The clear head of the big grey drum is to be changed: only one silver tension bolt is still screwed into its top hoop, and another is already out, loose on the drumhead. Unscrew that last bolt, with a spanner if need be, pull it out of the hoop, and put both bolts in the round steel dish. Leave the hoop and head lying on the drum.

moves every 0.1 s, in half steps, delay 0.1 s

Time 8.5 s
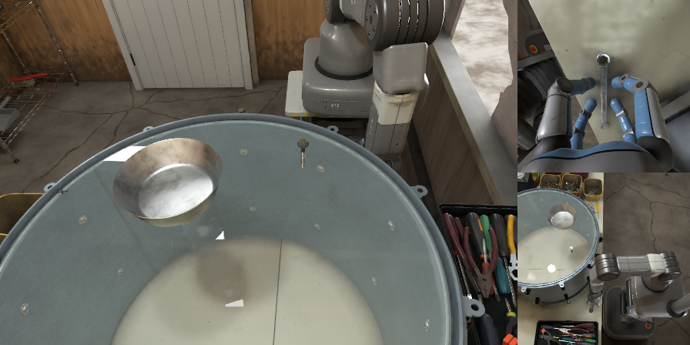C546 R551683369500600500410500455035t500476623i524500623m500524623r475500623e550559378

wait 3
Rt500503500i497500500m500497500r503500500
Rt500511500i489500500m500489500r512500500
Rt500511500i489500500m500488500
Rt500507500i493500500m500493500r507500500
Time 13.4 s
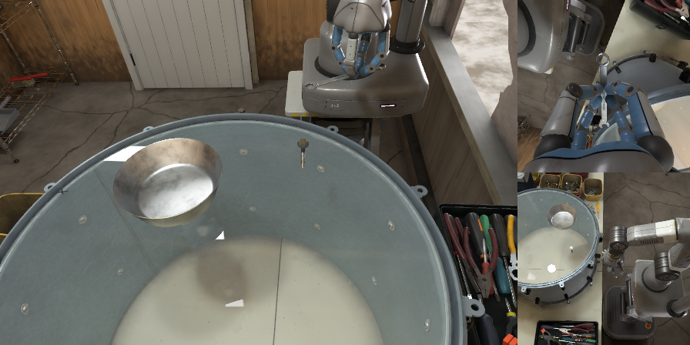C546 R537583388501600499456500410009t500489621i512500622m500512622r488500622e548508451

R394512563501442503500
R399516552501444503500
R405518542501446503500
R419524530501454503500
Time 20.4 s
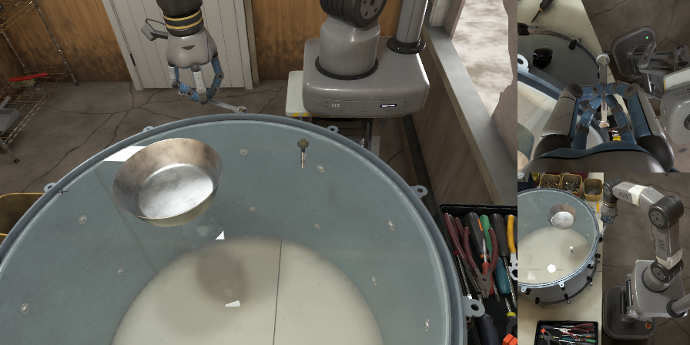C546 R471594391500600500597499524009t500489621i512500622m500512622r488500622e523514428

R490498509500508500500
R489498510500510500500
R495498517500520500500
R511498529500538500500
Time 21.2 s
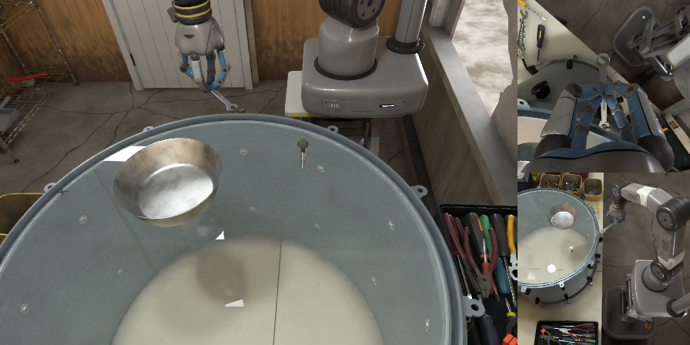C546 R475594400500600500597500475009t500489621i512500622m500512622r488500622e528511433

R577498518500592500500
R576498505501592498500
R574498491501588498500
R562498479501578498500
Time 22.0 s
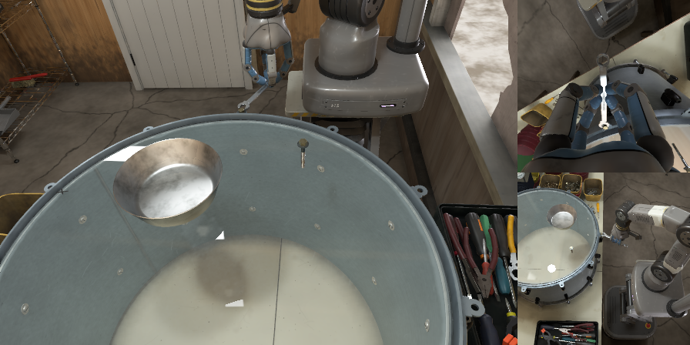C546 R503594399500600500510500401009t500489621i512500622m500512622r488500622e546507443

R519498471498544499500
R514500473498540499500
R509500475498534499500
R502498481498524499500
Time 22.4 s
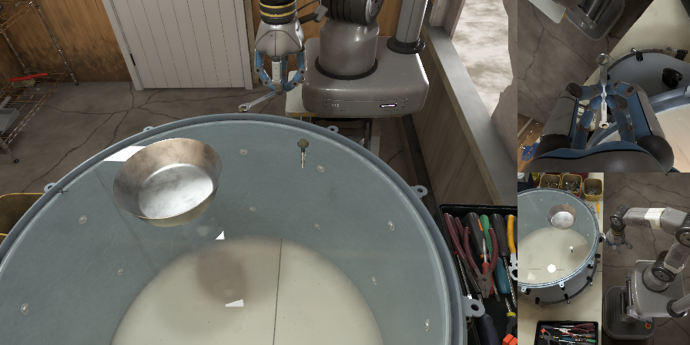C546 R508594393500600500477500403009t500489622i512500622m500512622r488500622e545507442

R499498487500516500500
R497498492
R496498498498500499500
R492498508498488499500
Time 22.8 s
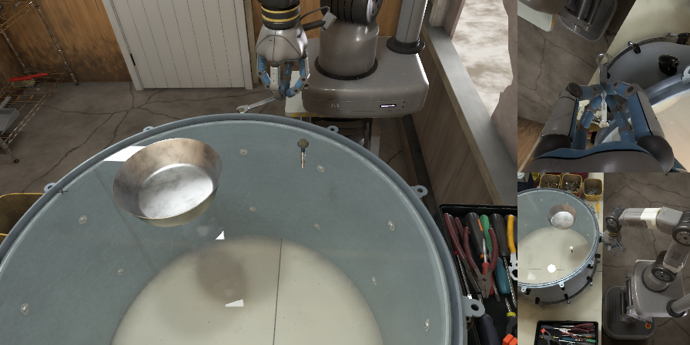C546 R508594389500600501464500407009t500489621i512500622m500512622r488500622e543507439

R488498517500476500500
R481498524500462500500
R474498530500448500500
R463498534500436500500
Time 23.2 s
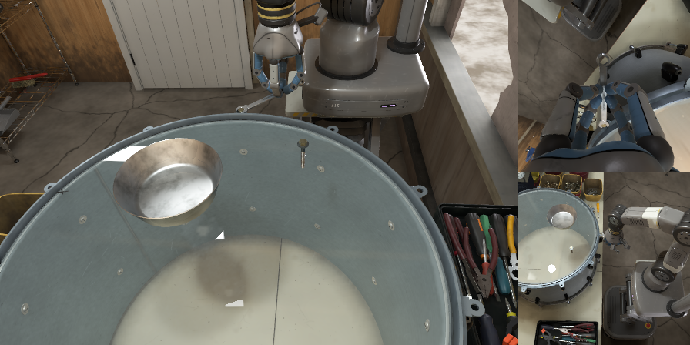C546 R507594392500600500481500402009t500489621i512500622m500512622r488500622e544507441

R454500535500428500500
R448500530499424502500
R442498523501422503500
R439498515501420503500
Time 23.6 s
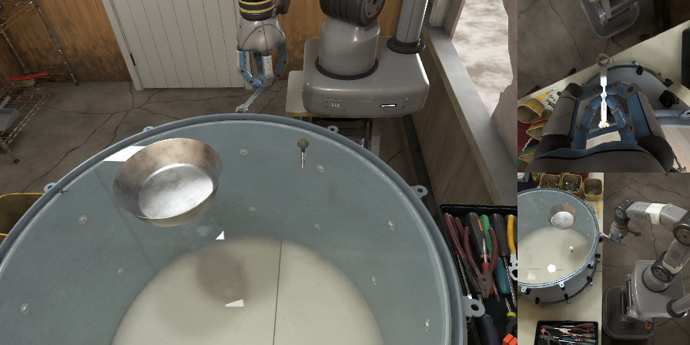C546 R499594399501600499531499405009t500489621i512500622m500512622r488500622e543507441

R437498505499420502500
R436498496499422502500
R438500488501422503500
R442500479501422503500
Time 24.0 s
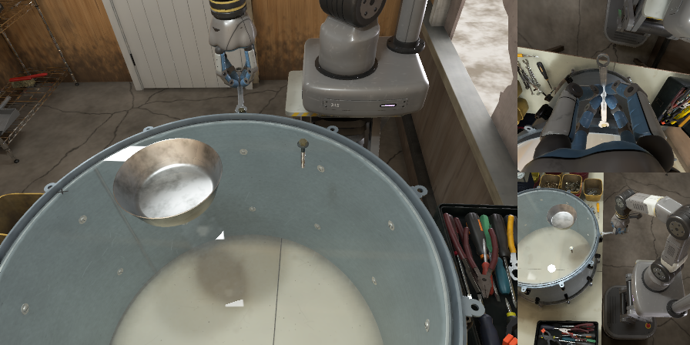C546 R486594401501600500579499439009t500489621i512500622m500512622r488500622e536509437

R446498474499426502500
R453498468499430502500
R460500467499436502500
R468500469497446501500
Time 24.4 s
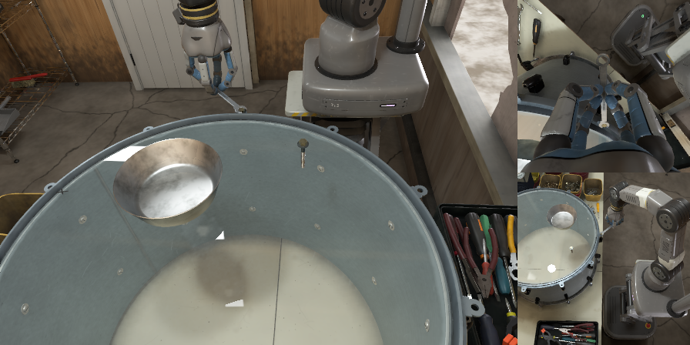C546 R476594396501600501600499491009t500489621i512500622m500512622r488500622e527511431

R475498472497456501500
R483498479499470502500
R490498487499484502500
hold
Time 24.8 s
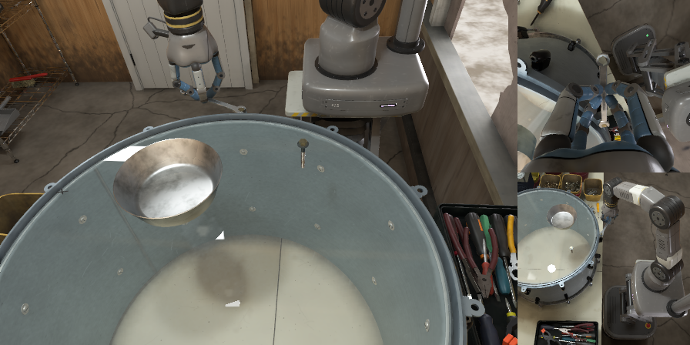C546 R471594391501600501597499524009t500489621i512500622m500512622r488500622e522514428

R494500498499498502500
hold
hold
R499498506499514502500
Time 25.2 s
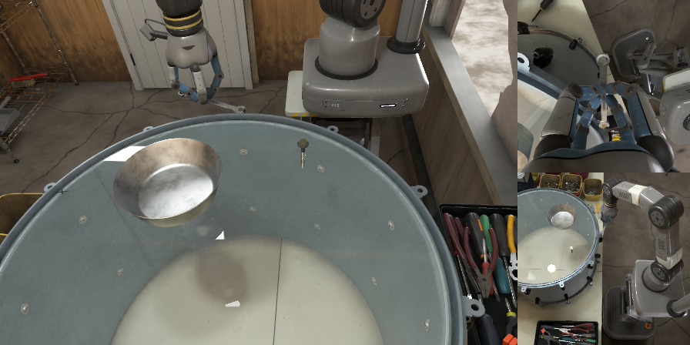C546 R471594390500600501596499527009t500489621i512500622m500512622r488500622e522514427

R503498514499524502500
R494498513497518501500
R488498508500508500500
R489498510500510500500
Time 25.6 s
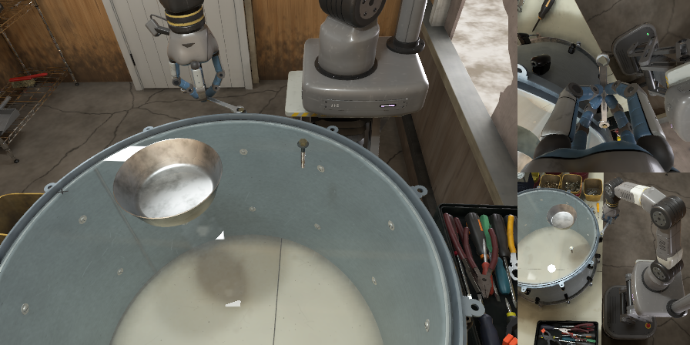C546 R471594392500600500599500517009t500489621i512500622m500512622r488500622e523513429

R495498517500520500500
R510498528500536500500
R528496536500554500500
R548496540500570500500
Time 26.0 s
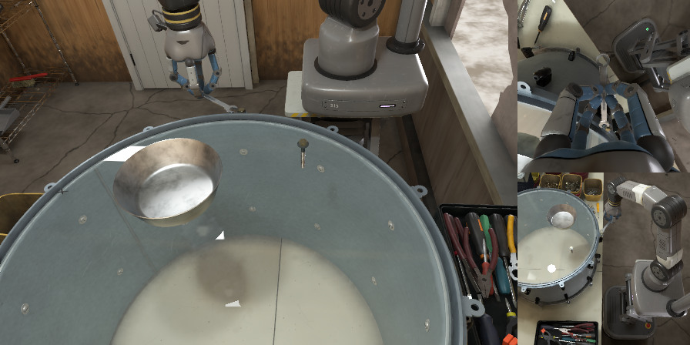C546 R470594396500600500600500501009t500489621i512500622m500512622r488500622e524513430

R561498540500582500500
R570498530500588500500
R577498518501592498500
R577498503501592498500
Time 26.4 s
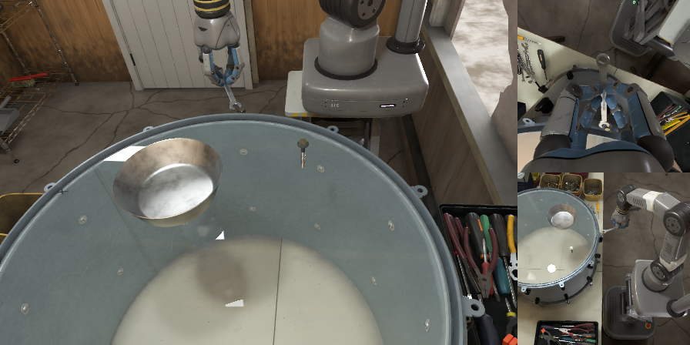C546 R483594404499600500583500444009t500489621i512500622m500512622r488500622e535509437

R574498491501588498500
R562498479501578498500
R550498471499566497500
R538498468498556499500
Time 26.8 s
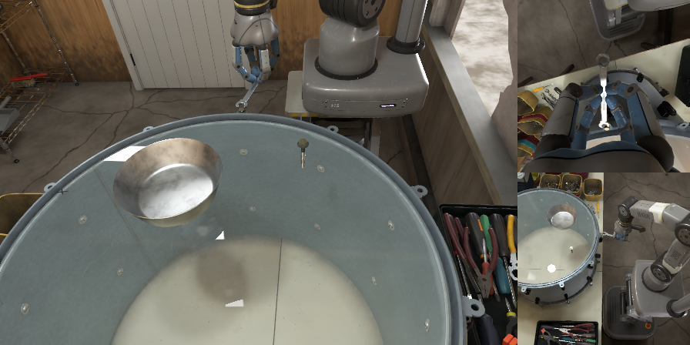C546 R499594402499600500532501405009t500489621i512500622m500512622r488500622e545507443

R529498469500550500500
R522498470501546498500
R519500471499544497500
R514500473498540499500
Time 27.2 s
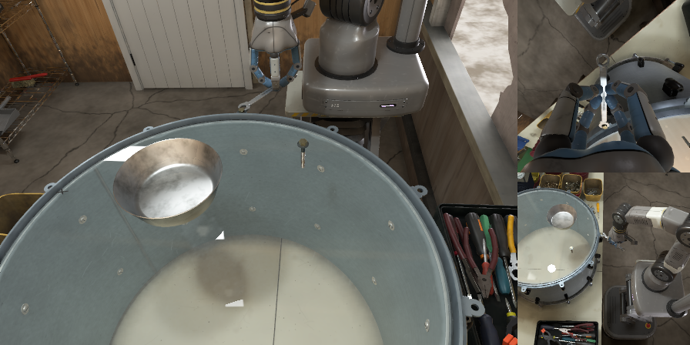C546 R506594396500600501493501400009t500489621i512500622m500512622r488500622e545507442

R509498475498534499500
R504498482498524499500
R499500487500516500500
R497498492
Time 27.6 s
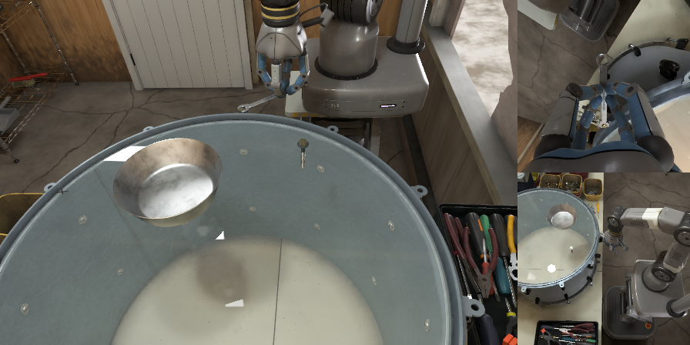C546 R509594390500600500467500405009t500489621i512500622m500512622r488500622e544507441

R494498498498500499500
R492498508498488499500
R488498517500476500500
R481498524500462500500
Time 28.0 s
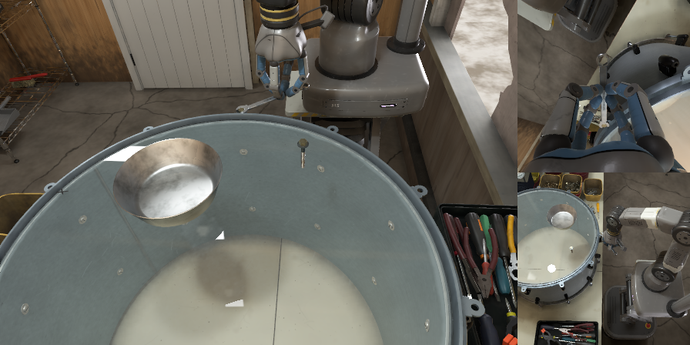C546 R508594390500600500468500405009t500489621i512500622m500512622r488500622e543507440

R474498530500448500500
R463498534499436502500
R455498533499428502500
R449498528500424500500
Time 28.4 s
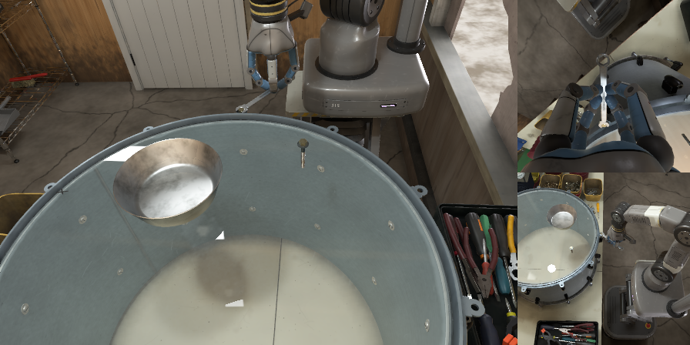C546 R503594396500600500504500400009t500489621i512500622m500512622r488500622e544507441

R442498523502422501500
R440498513501422503500
R439500506499422502500
R438500497499422502500
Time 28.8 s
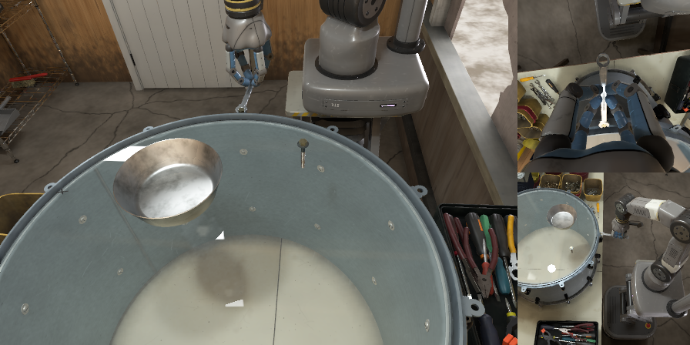C546 R493594401501600500558500418009t500489621i512500622m500512622r488500622e540508439

R438498488499422502500
R443498480499424502500
R448500475499426502500
R454500469499430502500
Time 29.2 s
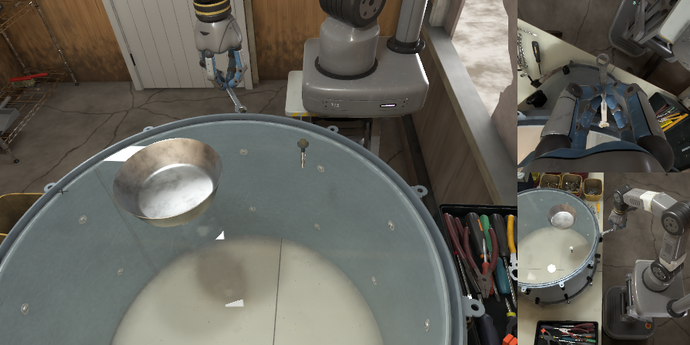C546 R480594399501600500593499464009t500489621i512500622m500512622r488500622e531510434

R460498467499436502500
R468498469499446502500
R477498473499456502500
R485498480497472501500
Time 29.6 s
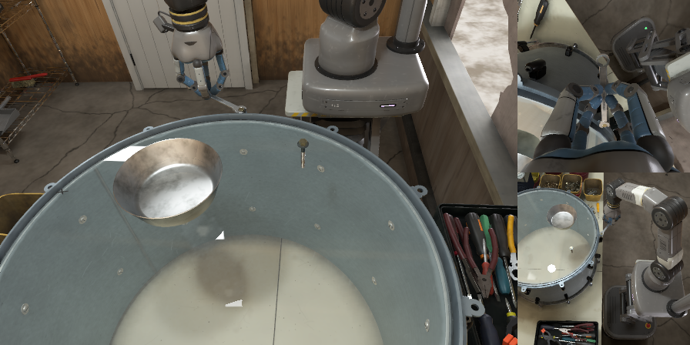C546 R472594393501600501599499512009t500489621i512500622m500512622r488500622e524513429

R490498489497486501500
R493498495499494502500
hold
hold
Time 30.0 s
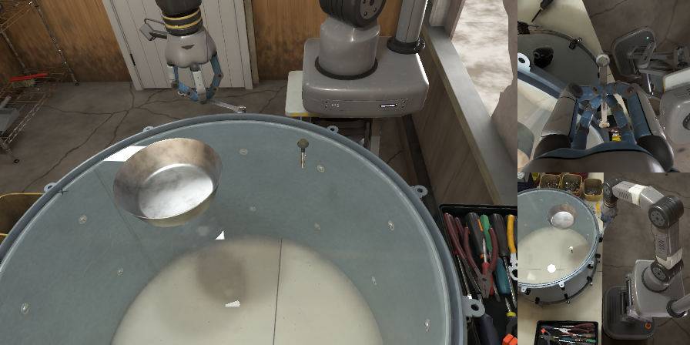C546 R471594390501600501596499527009t500489621i512500622m500512622r488500622e522514427

hold
R501498507499514502500
R503498514499524502500
R496498514498518499500
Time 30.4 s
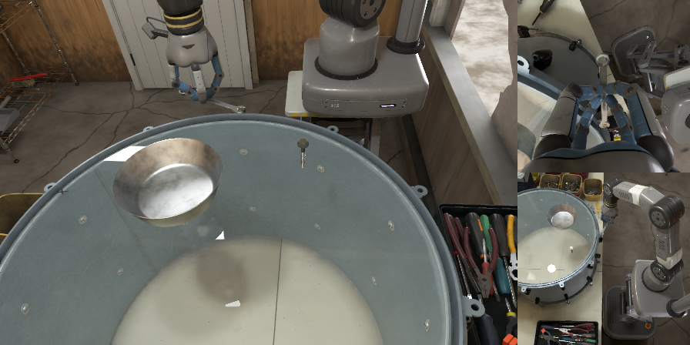C546 R471594391500600501598500522009t500489621i512500622m500512622r488500622e523514428

R489498510498510499500
R488498512500512500500
R495498517500520500500
R512498527500536500500
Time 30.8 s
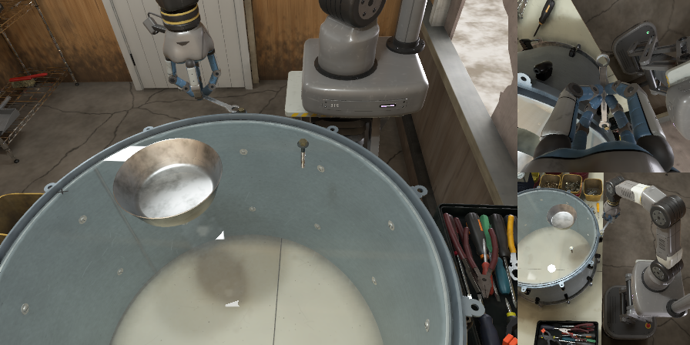C546 R469594394500600500599500511009t500489621i512500622m500512622r488500622e523514429

R530496537500554500500
R546496540502570501500
R559498539502582501500
R572498529500588500500
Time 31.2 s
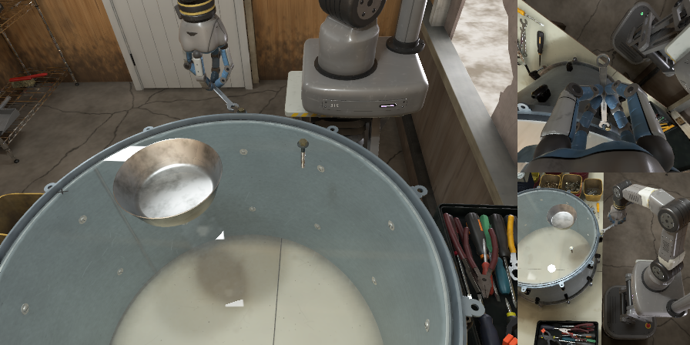C546 R477593401500600500594500467009t500489621i512500622m500512622r488500622e529511433

R577498518500592500500
R577498503501592498500
R574498491499588497500
R562498479499578497500
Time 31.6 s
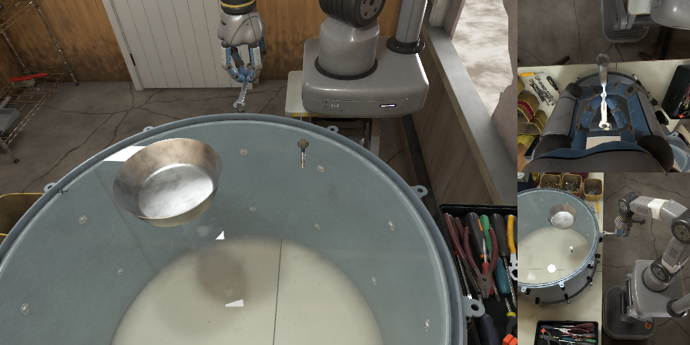C546 R493593404499600500552500414009t500489621i512500622m500512622r488500622e541508441

R550498471501566498500
R537498470501556498500
R526498470498550499500
R522500470498546499500
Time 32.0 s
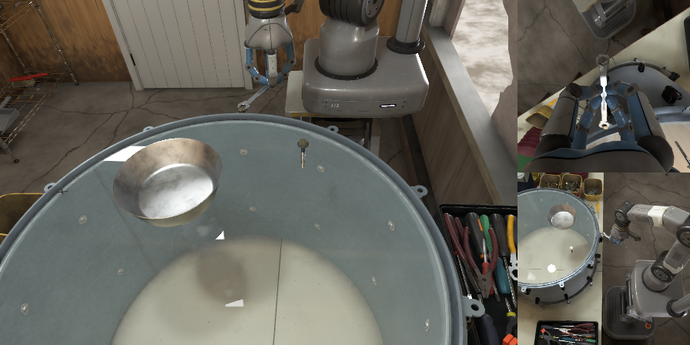C546 R504593398500600501506501400009t500489621i512500622m500512622r488500622e546507443

R520498469498544499500
R513498471498540499500
R509500475500534500500
R504500482500524500500
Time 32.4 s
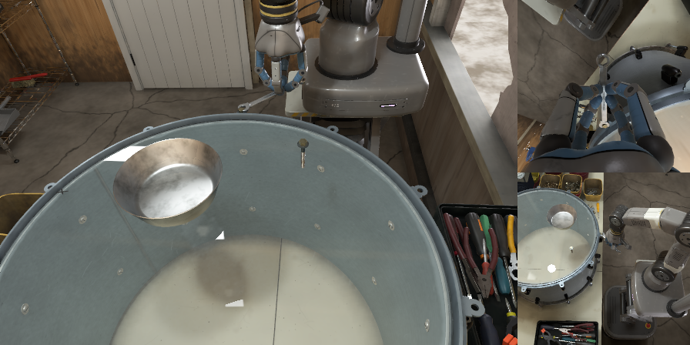C546 R508594392500600500474500404009t500489621i512500622m500512622r488500622e545507442

R499498487498514499500
R497498492498508499500
R496498498498500499500
R492498508500488500500
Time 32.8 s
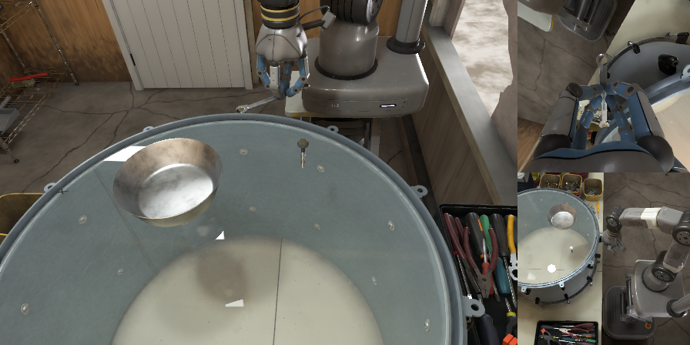C546 R508594389500600500464500407009t500489621i512500622m500512622r488500622e544507440

R487498516500476500500
R481498524500460500500
R474498530500448500500
R464498532500438500500
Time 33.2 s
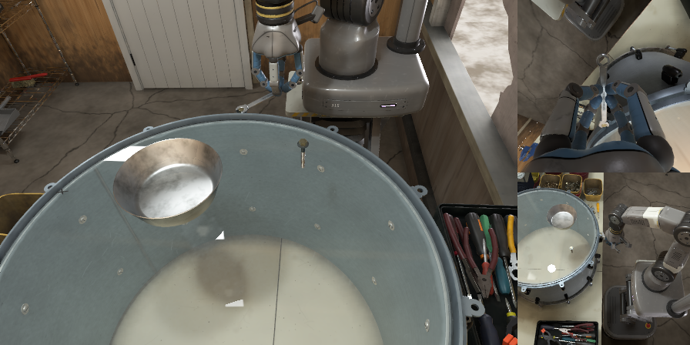C546 R506594393500600500486500401009t500489621i512500622m500512622r488500622e544507441

R455498533500428500500
R449498528499424502500
R443498521499422502500
R440498513499420502500
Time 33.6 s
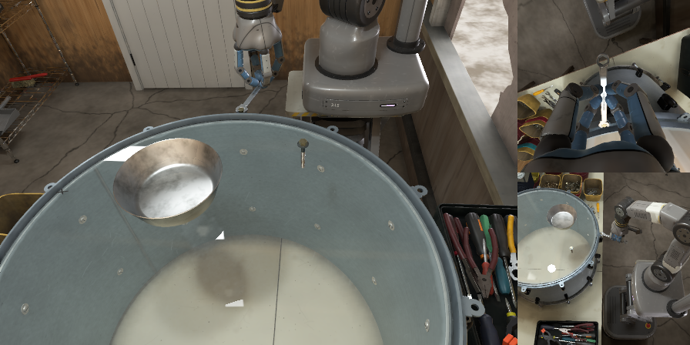C546 R497594400501600500538499408009t500489621i512500622m500512622r488500622e543507441

R439498506501420503500
R438498497501422503500
R439498489499422502500
R443500480499424502500
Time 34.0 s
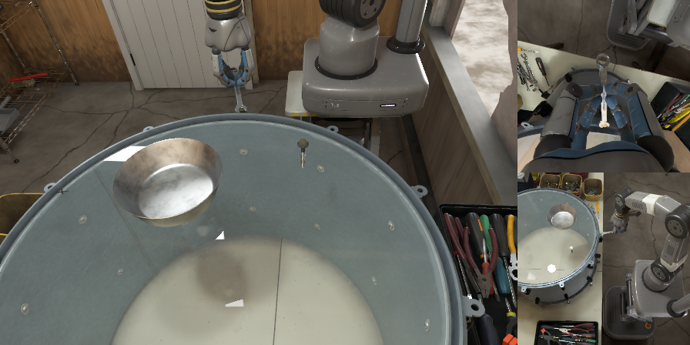C546 R485593401501600500584500445009t500489621i512500622m500512622r488500622e536509437

R448500475499426502500
R454498469499430502500
R462498468499436502500
R470498469497448501500
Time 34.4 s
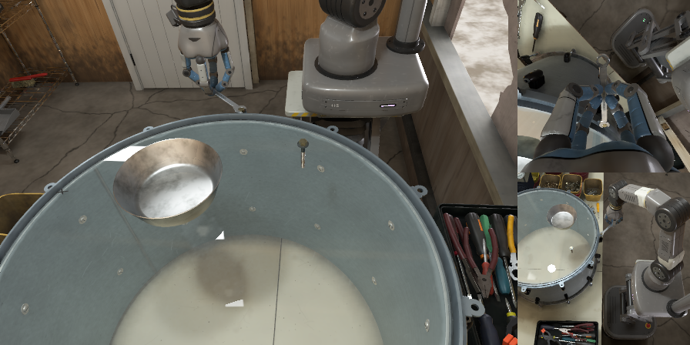C546 R474593395501600501600499497009t500489621i512500622m500512622r488500622e527511431

R478500475497458501500
R486498483499472502500
R491498490499486502500
R495498496499494502500
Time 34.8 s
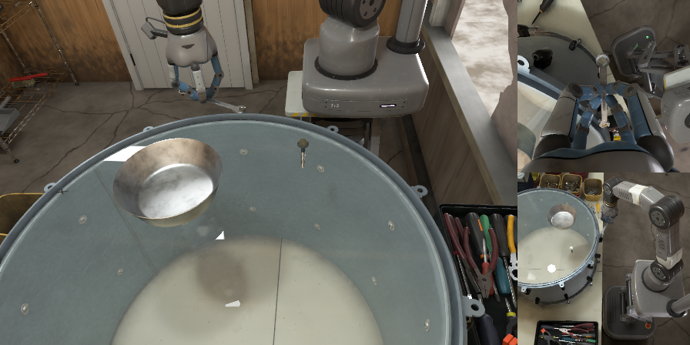C546 R471593390500600501597499526009t500489621i512500622m500512623r488500622e523514428

R496498498
hold
hold
R500500509500514500500
